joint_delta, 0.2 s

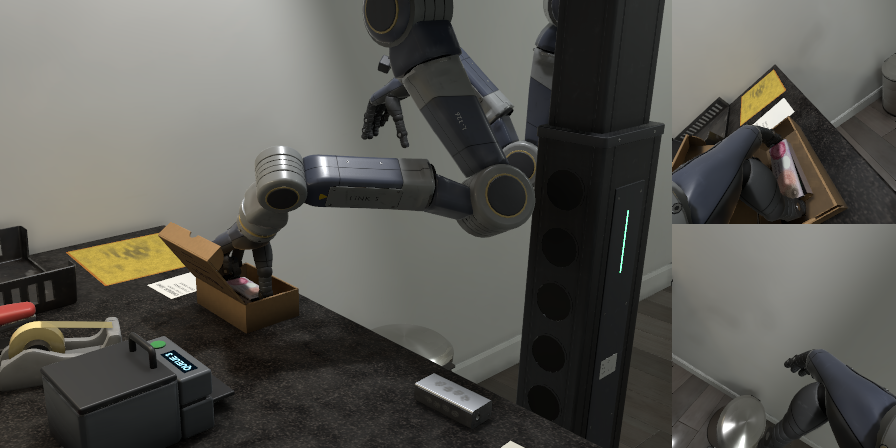R joints -41 16 21 118 -17 -96 11, 440 -95 158, 0 0 -100, 100 0 0, 96, tips 15 -12 123, 21 106 124, 4 106 125, -13 107 122, -28 104 102. L joints 1 -30 67 109 60 -78 -64, 185 432 26, 0 0 -100, -100 0 0, 79, tips 16 -2 125, 23 -96 126, 6 -96 125, -10 -43 56, -22 -41 51. Torso joints 583. Camera -704 1002 485, 73 -61 -31, -64 -77 0

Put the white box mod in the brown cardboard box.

L507501485488497514490486t500492500i500503500m500505500r500500500l501500500
